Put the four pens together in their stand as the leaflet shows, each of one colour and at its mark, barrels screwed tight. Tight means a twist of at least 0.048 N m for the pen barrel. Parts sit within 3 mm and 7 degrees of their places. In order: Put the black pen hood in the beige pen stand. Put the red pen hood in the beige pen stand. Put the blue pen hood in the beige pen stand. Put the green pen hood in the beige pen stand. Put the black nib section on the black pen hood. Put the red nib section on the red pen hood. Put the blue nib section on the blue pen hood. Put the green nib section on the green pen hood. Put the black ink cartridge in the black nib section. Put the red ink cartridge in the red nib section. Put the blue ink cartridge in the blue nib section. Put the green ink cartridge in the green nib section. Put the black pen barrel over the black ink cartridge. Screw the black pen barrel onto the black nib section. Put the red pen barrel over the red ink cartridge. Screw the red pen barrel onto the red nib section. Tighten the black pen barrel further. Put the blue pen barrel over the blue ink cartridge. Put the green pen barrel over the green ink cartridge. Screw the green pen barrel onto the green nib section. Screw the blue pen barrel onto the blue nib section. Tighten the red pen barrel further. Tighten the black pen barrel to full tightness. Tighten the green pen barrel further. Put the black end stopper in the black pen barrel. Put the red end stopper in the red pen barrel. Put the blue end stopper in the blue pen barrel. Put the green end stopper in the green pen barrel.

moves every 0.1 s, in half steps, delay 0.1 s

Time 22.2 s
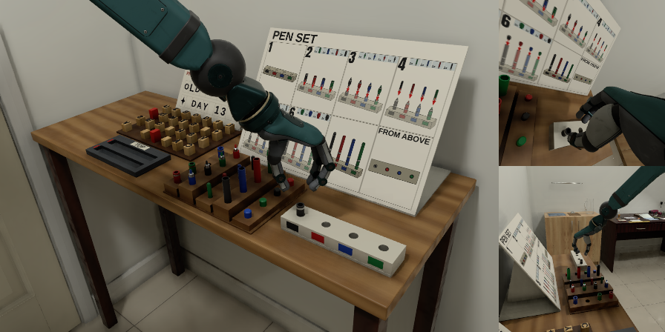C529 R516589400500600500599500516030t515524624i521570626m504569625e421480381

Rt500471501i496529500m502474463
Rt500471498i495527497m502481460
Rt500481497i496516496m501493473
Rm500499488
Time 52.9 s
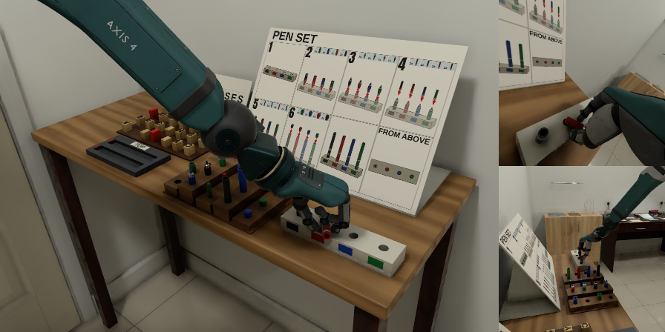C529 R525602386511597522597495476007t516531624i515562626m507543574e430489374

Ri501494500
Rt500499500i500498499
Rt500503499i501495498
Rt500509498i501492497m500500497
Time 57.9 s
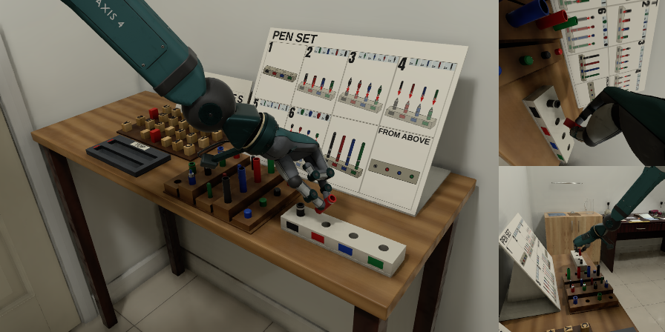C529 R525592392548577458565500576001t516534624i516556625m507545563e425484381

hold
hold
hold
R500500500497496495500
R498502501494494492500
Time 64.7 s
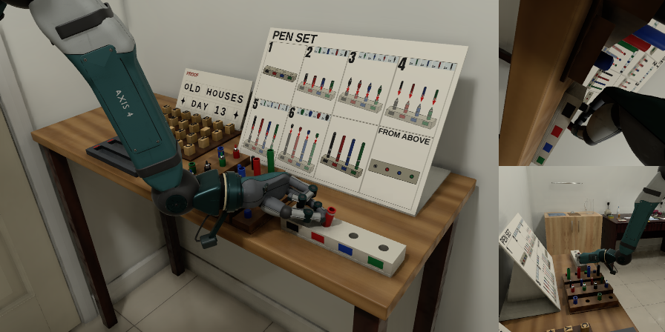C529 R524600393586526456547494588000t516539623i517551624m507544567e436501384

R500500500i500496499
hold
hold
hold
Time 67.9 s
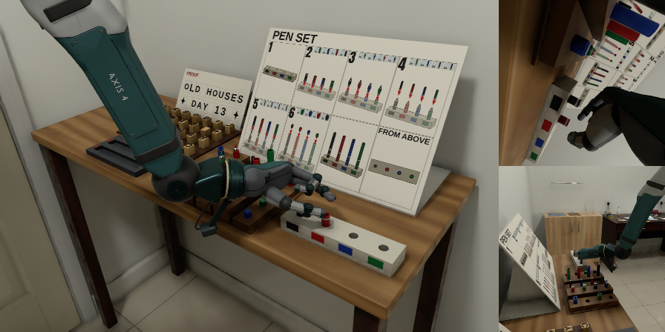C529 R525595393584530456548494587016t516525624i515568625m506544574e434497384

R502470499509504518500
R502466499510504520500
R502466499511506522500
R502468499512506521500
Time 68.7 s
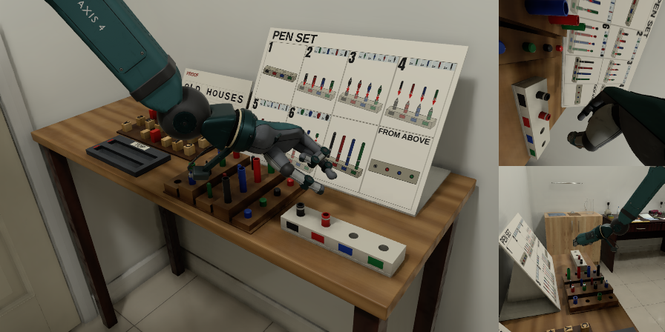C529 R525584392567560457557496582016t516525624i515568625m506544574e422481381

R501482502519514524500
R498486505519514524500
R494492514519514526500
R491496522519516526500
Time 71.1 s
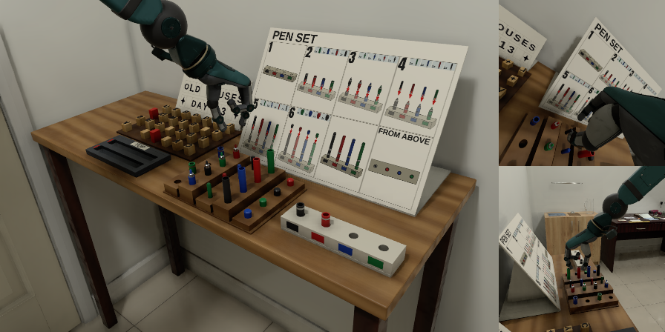C529 R487580446500600500587500550016t516525624i515568625m506544574e405471395

R469510546500490500500
R474516542500492500500
R479522535500492500500
R484528526500494500500
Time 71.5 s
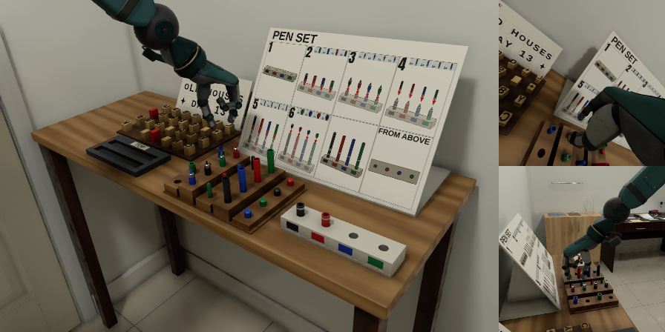C529 R481583456500600500583500556016t516525624i515568625m506544574e404472400

R487530520
R491532513500498500500
R497532508
R499532503
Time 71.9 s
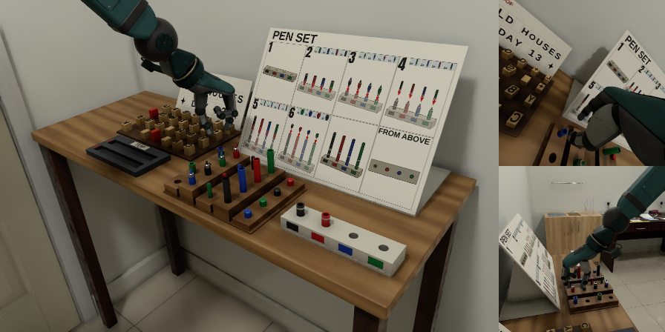C529 R479589459500600500581500558016t516525624i515568625m506544574e406474402

R498528501
R498524501
R498518501500500500500
R500512500
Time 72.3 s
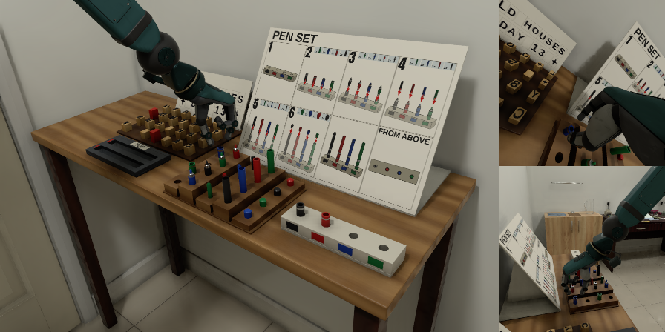C529 R479595459500600500581500558016t516525624i515568625m506544574e408477404

R500506500
hold
hold
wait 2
R499504498t500503500i500497500
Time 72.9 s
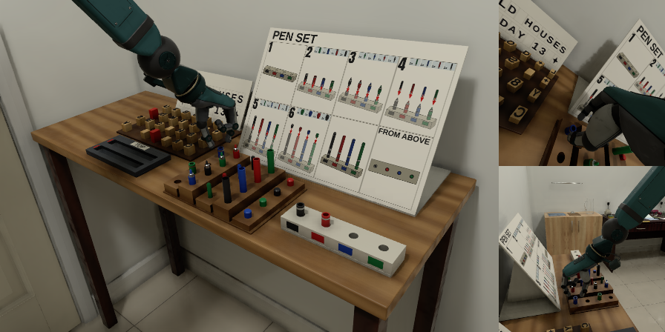C529 R479596459500600500581500558016t516525624i515568625m506544574e409478405

R499508498t500508499i501493499m500500498
R501512497t500503499i500497499m501500500
R501512497t499499500i499501500m500500501
R501512497
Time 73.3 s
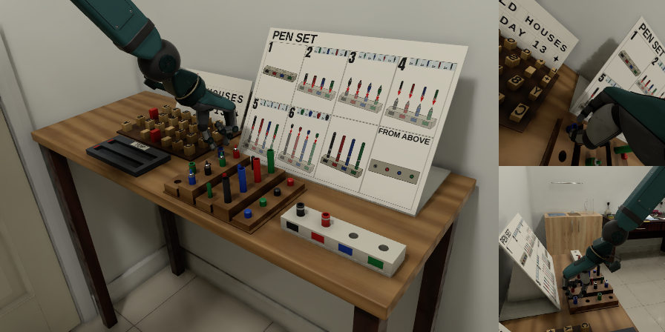C529 R479598459500600500581500558009t516530624i516563625m507544573e410479405

R499514498
R500512500
R500510500
R500506500
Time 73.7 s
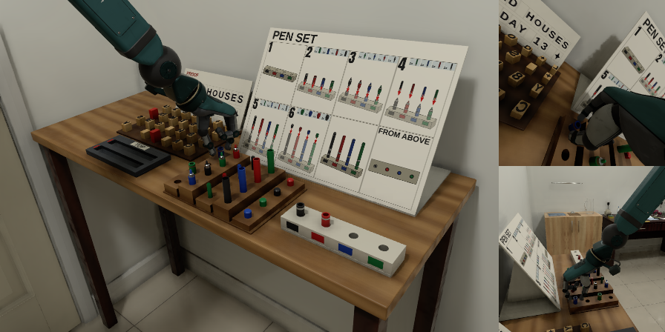C529 R479600458500600500581500558012t515527624i515566625m506544574e411480406

hold
hold
Rt500505500i500495500
hold
Ri500495500
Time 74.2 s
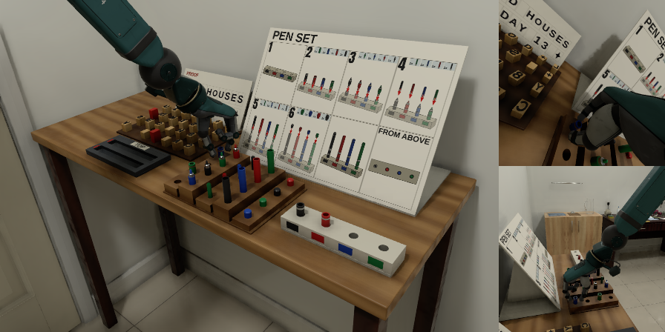C529 R479601458500600500581500558009t515530624i515564625m506544574e411481406

Rt500504500i501495500
Rt500504500i501495500
Rt500504500i501495500
Rt500502499i500497499
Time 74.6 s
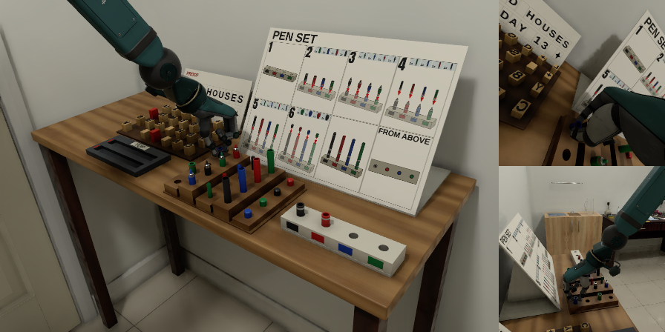C529 R479601458500600500581500558003t515533624i516559626m506544574e411481406

Rt501506498i501492497m500500498
Rt501511496i502488495m500500497
Rt501513496i502488495m500500497
Ri502488496m500500497
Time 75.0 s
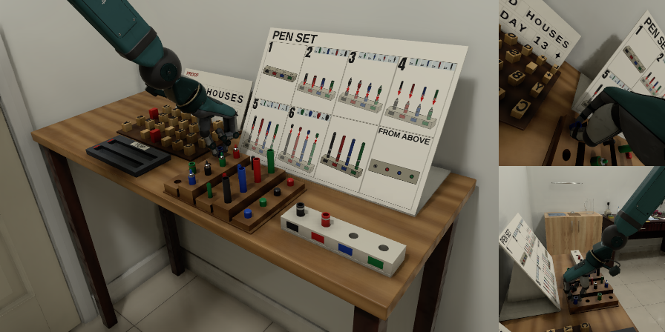C529 R479601458500600500581500558002t515534624i516557625m506544573e411481406

Rm500500497
Rt502513496m500500497
Rm500500497
hold
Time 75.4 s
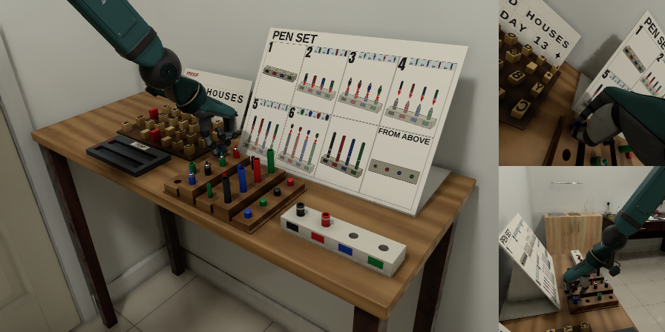C529 R479601458500600500581500558001t515535624i516557625m506544569e411481406

R500498500t502512496m500500497
R500492500
R500484500m500500497
R499478498
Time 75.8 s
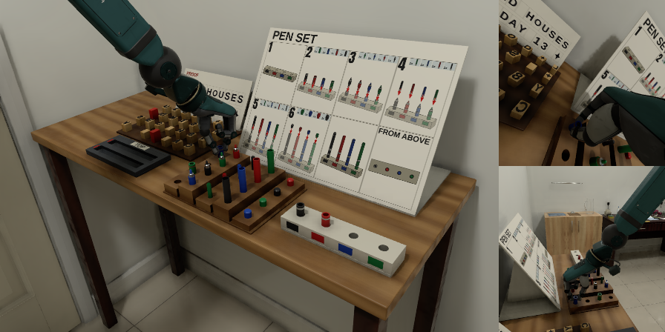C529 R479600458500600500581500558001t515535624i516558625m506544566e411480406

R499476498
R500470500m500501498
R499462498
R501452497
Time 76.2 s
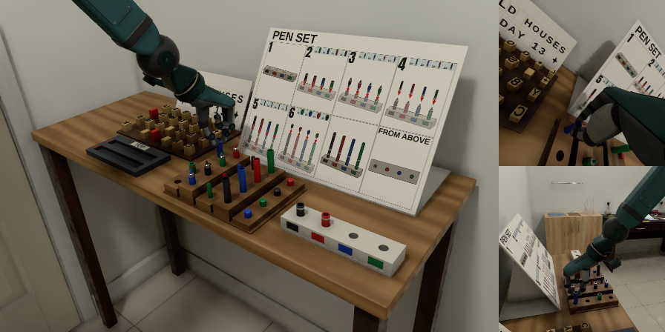C529 R479594458500600500581500558001t515535624i516558626m506545563e409478404

R503444492500502500500
R513436480500504500500
R524434466500508500500
R539452448500512500500
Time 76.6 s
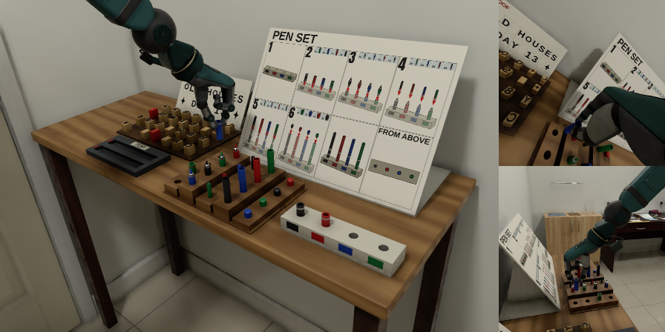C529 R481581454500600500583500555001t515535624i516558626m506545563e403471398

R553476430500518500500
R562492421500520500500
R563498418500520500500
R561500415498518501500
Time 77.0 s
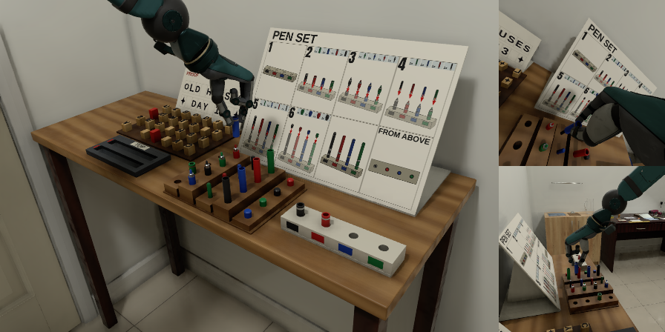C529 R491577442500600500589500546001t515535624i516558626m506545563e405470394

R563500414498518501500
R564500413500518500500
R567500414500520500500
R567500414499518498500
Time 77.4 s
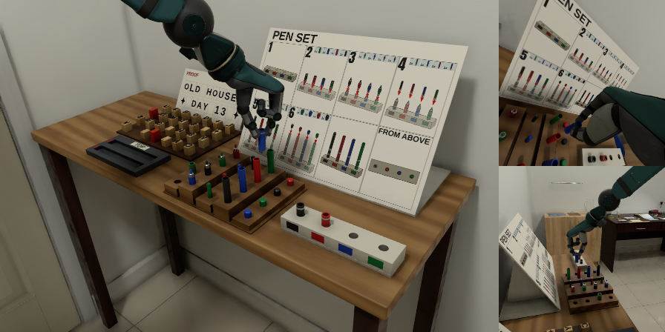C529 R504577425499600500594501533001t515535624i516558626m506545563e410473389

R567500414499518498500
R564498413499518498500
R564498413500518500500
R564500413499516498500
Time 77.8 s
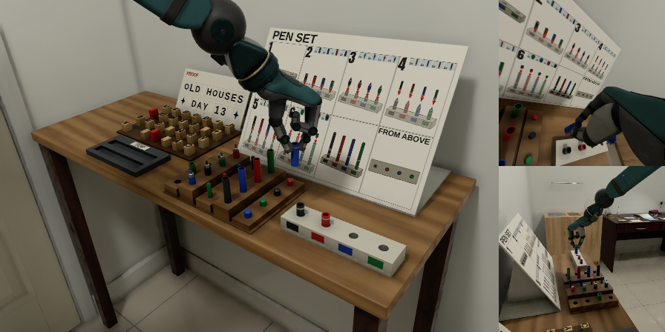C529 R519577406499600500598501519001t515535624i516558626m506545563e419478382

R564500413499516498500
R559506416499514498500
R553512421500514500500
R541530438500510500500
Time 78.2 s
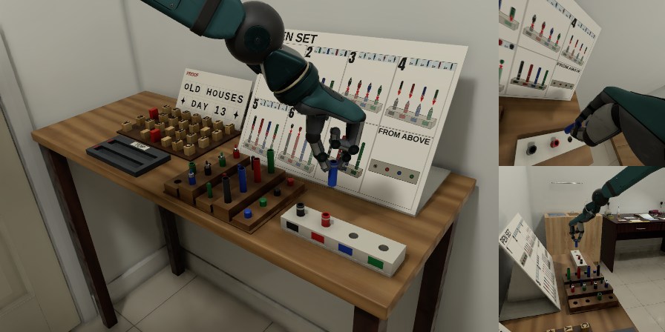C529 R530578391500600500600500510001t515535624i516558626m506545563e424483378

R529544455499506498500
R515550472499504498500
R507546488
R502538495
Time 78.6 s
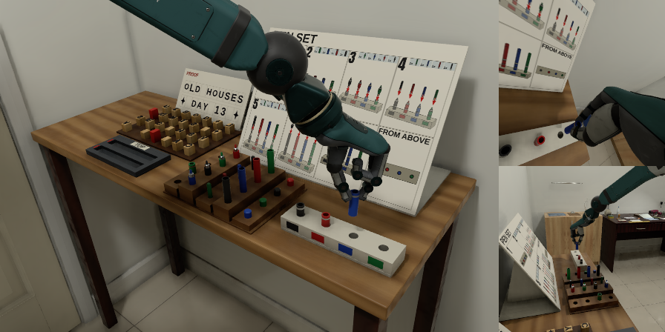C529 R536587383500600500600500505001t515535624i516558626m506545563e430490374

R499530498
R499518498
R500512500
R500508500
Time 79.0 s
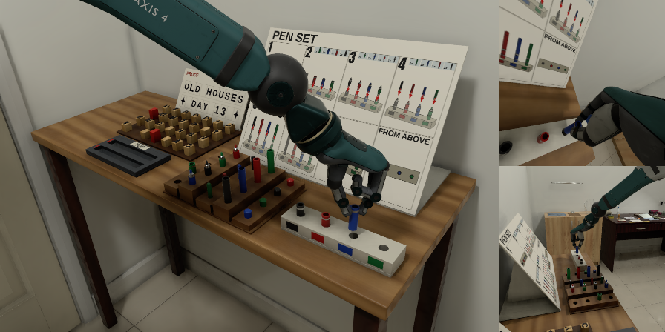C529 R536592383500600500600500505001t515535624i516558626m506545563e432493374

R500508500
hold
hold
hold
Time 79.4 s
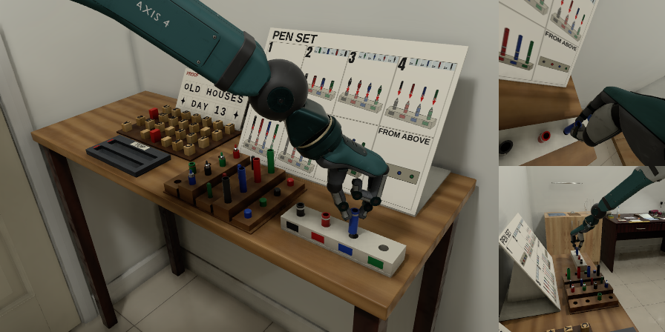C529 R536594383500600500600500505001t515535624i516558626m506545563e433494374

R500500500
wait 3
R502502499
R502504499
R502506499
R500506500
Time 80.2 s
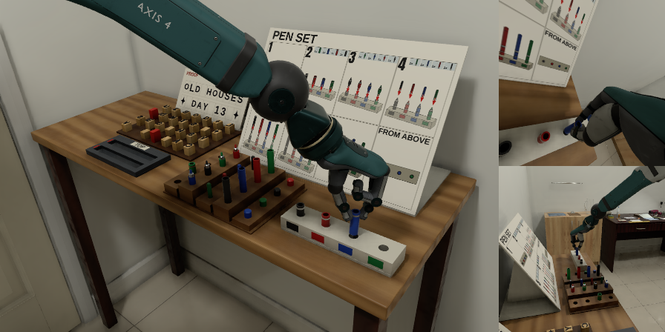C529 R536594383500600500600500505001t515535624i516558626m506545563e433494374

R500506500
R500506500
R502506499
R502506499
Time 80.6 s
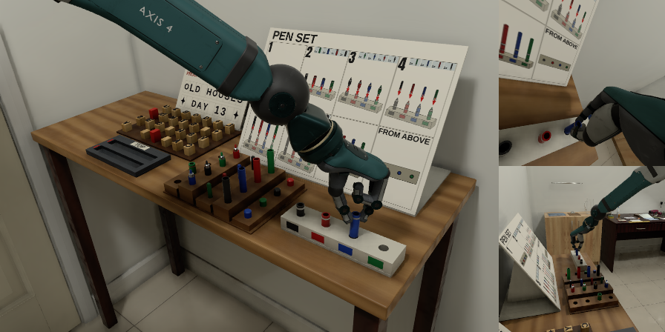C529 R536595383500600500600500505001t515535624i516558626m506545563e434495374

R500508500
R500510500
R500512500
R500512500
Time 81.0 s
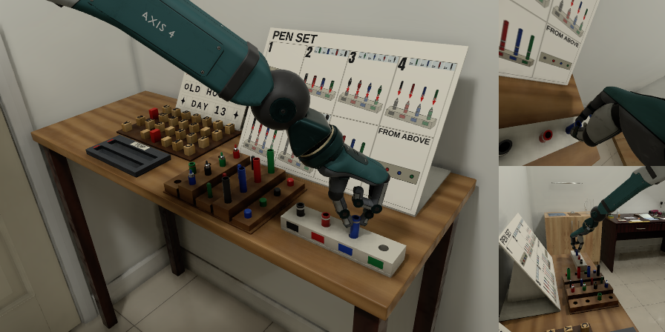C529 R537597383500600500600500505001t515535624i516558626m506545563e434496374

R498512501
R498510501
R500510500
R500508500
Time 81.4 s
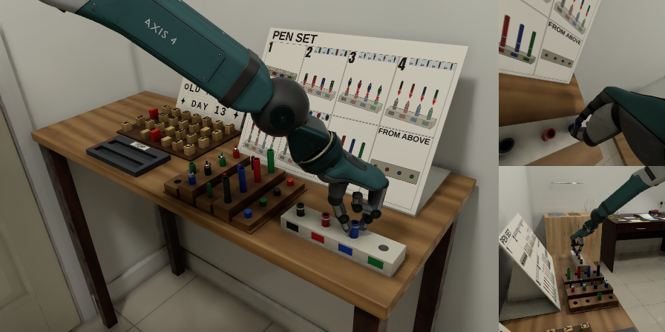C529 R536600383500600500600500505001t515535624i516558626m506545563e435497374

R500508500
R498508501
Rt503511497i502487495
R500506500
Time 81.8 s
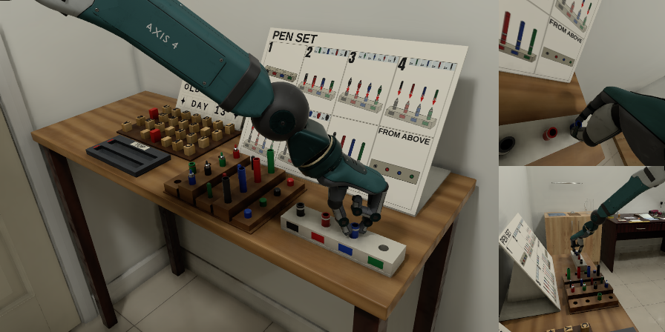C529 R536601383500600500600500505001t515535624i516557625m506545563e435498374

hold
R500500500
hold
hold
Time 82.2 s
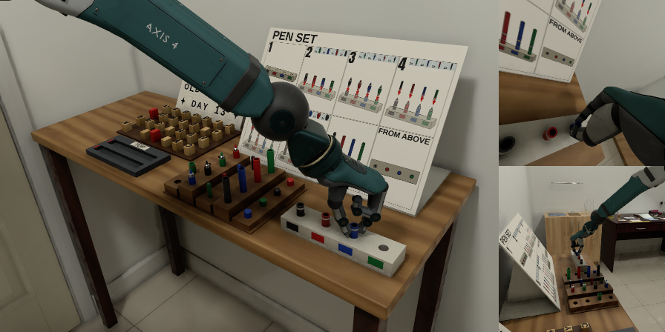C529 R536601383500600500600500505002t516534624i516557625m506545563e435498374

hold
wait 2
Rt502513496
R500502500t502518493i503483493
R500504500t502519493
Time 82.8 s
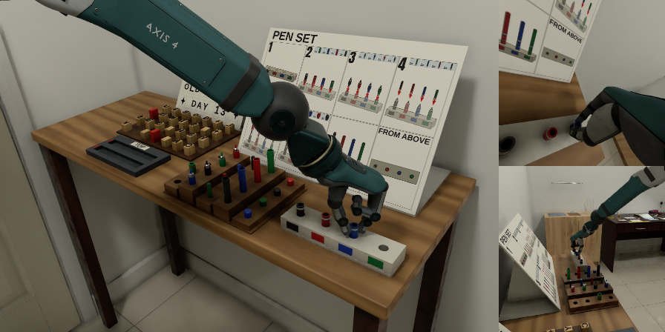C529 R536601383500600500600500505002t516534624i516557625m506545563e435498374

R500506500i503482492
R500506500
R500508500
hold
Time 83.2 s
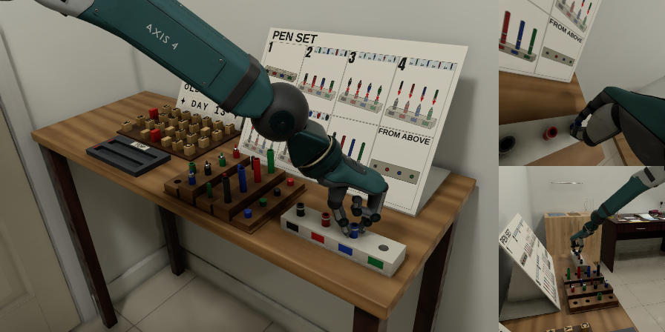C529 R536601383500600500600500505001t516535624i518557625m506545563e436498374

R502510499
hold
R500512500
R500512500
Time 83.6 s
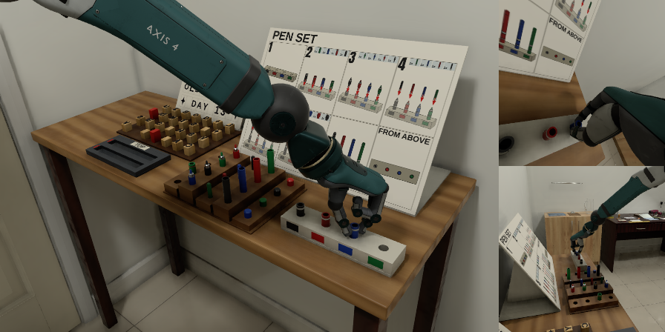C529 R537601383500600500600500505001t516535624i518556625m506545563e436498374

R500514500
R500514500
hold
hold
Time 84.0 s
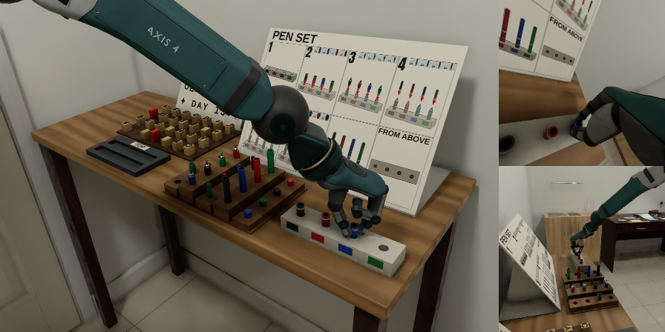C529 R536602383500600500600500505001t515535624i518556625m506545562e436499374

R500508500
R500506500
R500504500
R500502500
R500500500
R500498500
R500496500
R500496500
R500494500
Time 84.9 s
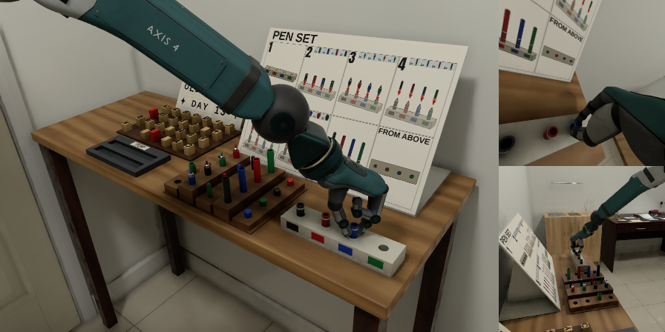C529 R536601383500600500600500505001t515535624i518556625m506545562e436498374

R500494500
R500494500
R500496500
hold
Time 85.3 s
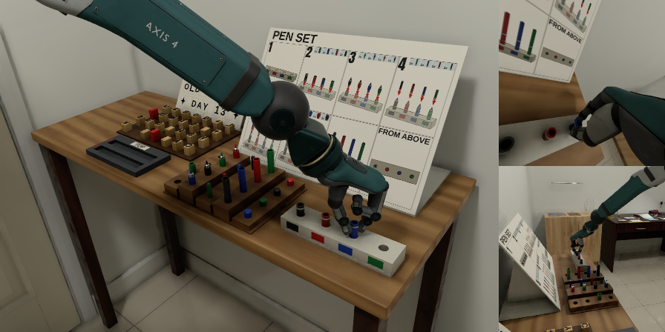C529 R536600383500600500600500505001t515535624i518556625m506545562e435497374

hold
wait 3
R500502500
R499504498
R499504498
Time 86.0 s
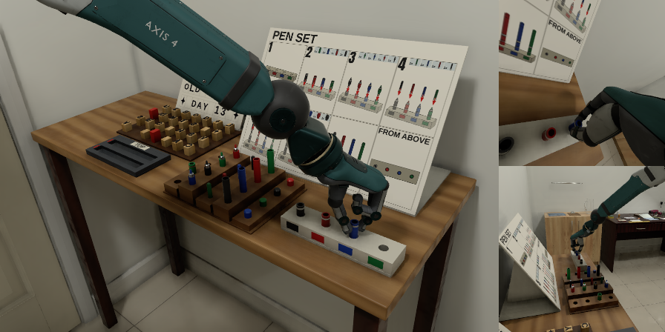C529 R536600383500600500600500505001t515535624i518556625m506545562e435497374

R499504498t501514495i501487495
Rt500505499i500495499
Rt500499500i500501500
Rt500497500i500503500
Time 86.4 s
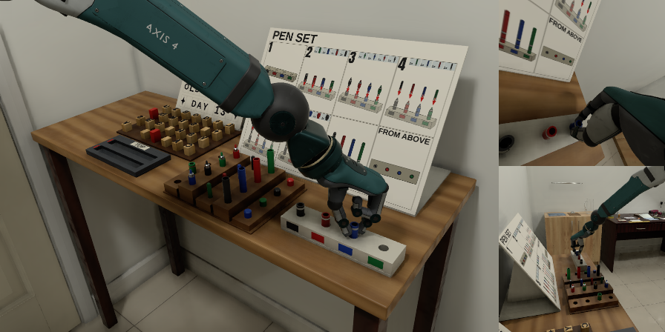C529 R536601382500600500600500505001t515534624i517557625m506545562e435498374

Rt500495500i500504500
Rt500493500i499509500m500499505
Rm500499506
Rt500497500i498505500m500500506
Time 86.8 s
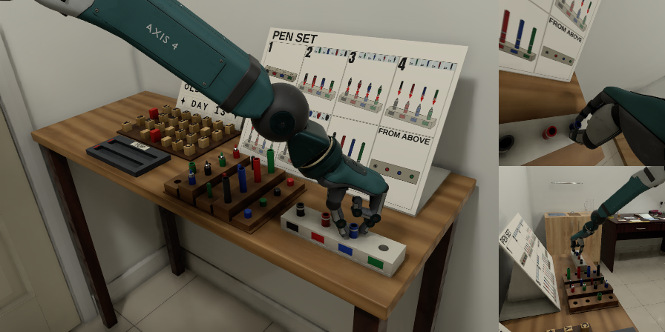C529 R536601382500600500600500505009t515529624i517562625m506545564e435498374

Rm500500506
Rm500500502
Rm500500502
Rm500500502
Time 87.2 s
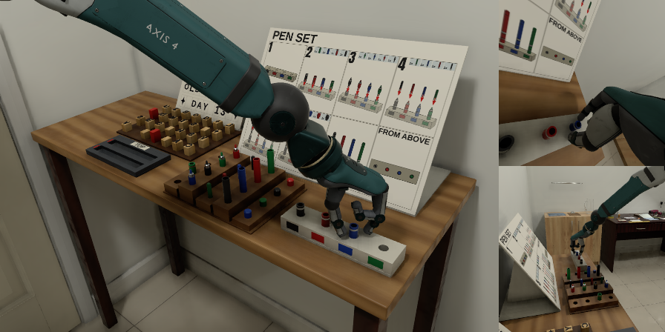C529 R536601382500600500600500505014t515526624i515567625m507544572e435498374

hold
Rm500500502
Rm500500502
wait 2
R500494500t501499500i500501500
R501486502
R500476500i500501500
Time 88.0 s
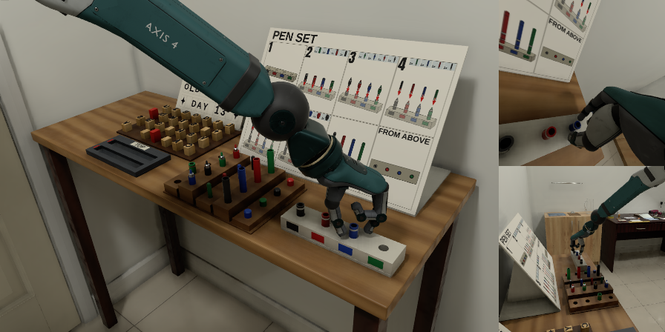C529 R536600382500600500600500505015t515526624i515567625m507544574e435498374

R498470501
R496460502
R494450505
R481442516500498500500
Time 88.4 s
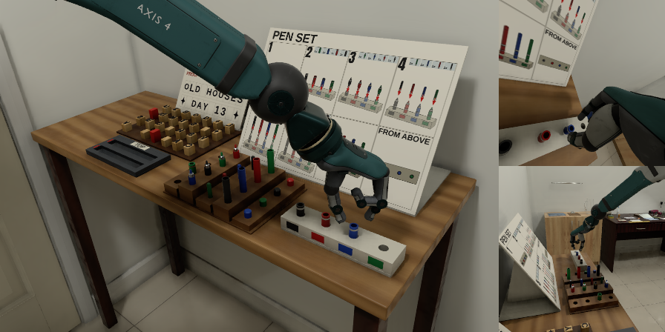C529 R536593383500600500600500505016t515525624i515568625m507544574e433494374

R465442528500494500500
R445458547500492500500
R430478561500488500500
R424492568501486502500
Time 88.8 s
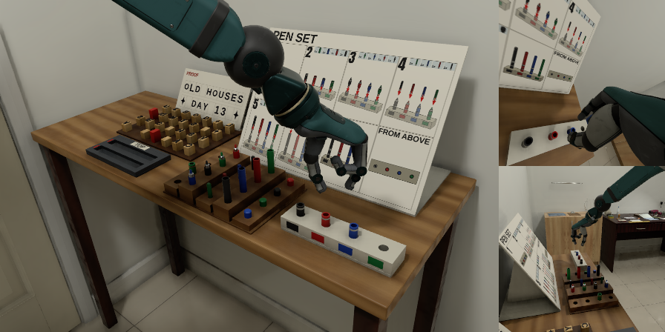C529 R527583390501600500600499509016t515525624i515568625m507544574e426484376

R423496571501486502500
R421500570501486502500
R418502569501484502500
R417500572501484502500
